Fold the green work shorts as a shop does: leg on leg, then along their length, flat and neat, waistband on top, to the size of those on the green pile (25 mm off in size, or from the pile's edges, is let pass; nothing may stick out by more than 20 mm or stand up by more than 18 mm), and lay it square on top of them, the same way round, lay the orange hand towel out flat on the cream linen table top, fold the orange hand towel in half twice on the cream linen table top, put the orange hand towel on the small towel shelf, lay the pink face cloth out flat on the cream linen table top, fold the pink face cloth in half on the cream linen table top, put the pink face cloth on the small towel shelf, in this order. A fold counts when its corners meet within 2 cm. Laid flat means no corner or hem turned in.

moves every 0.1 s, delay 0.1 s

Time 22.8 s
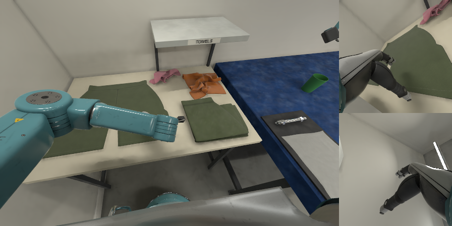C552 R577498360499512599422437507096t515488623i521606624m504606625e635523251 L477614319488598512570517431096t515512623i521394624m504394625e431554293 E492552

R487525503481498528500e497490504
R488524503482499526500e498494505
R490522503484500523500e497494506
R492521502486501521500e497495506
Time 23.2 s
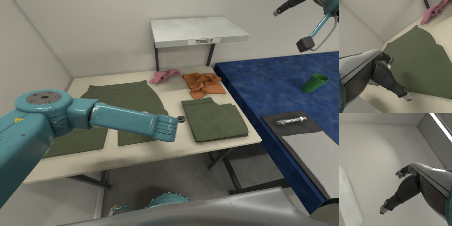C552 R572510362487536592453416526096t515488623i521606624m504606625e633519253 L477614319488598512570518431096t515512623i521394624m504394625e431554294 E492552

R492519501488501518500
R493516501489501515500
R495513501491501512500
R497510500493501510500
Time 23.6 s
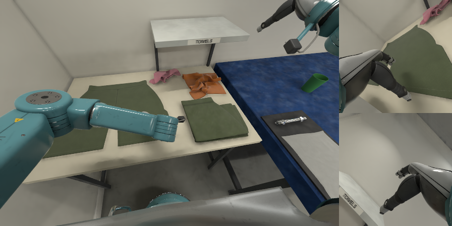C552 R568518362477547585476413542096t515488623i521606624m504606625e632517256 L477614319488598512570517431096t515512623i521394624m504394625e431554294 E492552

R498508500495501507500
R498505500497501504500
hold
hold
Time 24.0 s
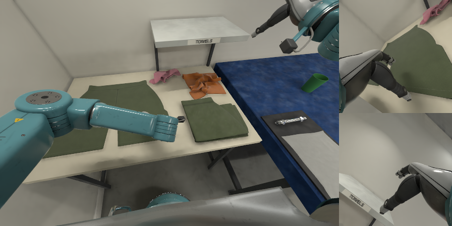C552 R567521362474550582485414548096t515488623i521606624m504606625e632517257 L477614319488598512570517431096t515512623i521394624m504394625e431554293 E492552

hold
R501500500
R502502500
R506505501499501500500
R510509503498502499500
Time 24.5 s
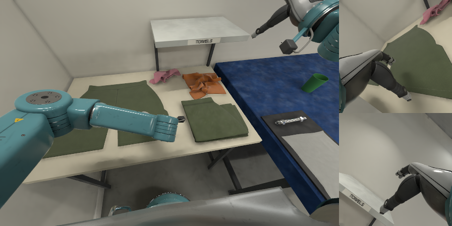C552 R568521362474550583485414548096t515488623i521606624m504606625e632517257 L477614319488598512570517431096t515512623i521394624m504394625e431554293 E492552

R514514503498503498500e504513496
R517519503497503497500e505522496
R519524504496502497500e505528496
R519528504496502497500e503532496
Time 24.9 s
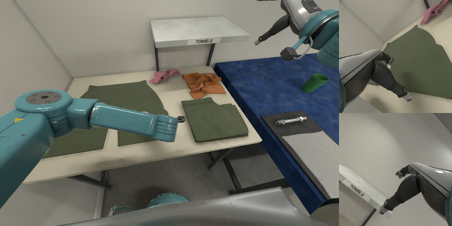C552 R574528363479554581484416552096t515488623i521606624m504606625e634523255 L477614319488598512570517431096t515512623i521394624m504394625e431554293 E492552

R516534503495501497500
R512537503495500497500e501540496
R507539502496498497500e497541499
R500540502497496497500e494544500
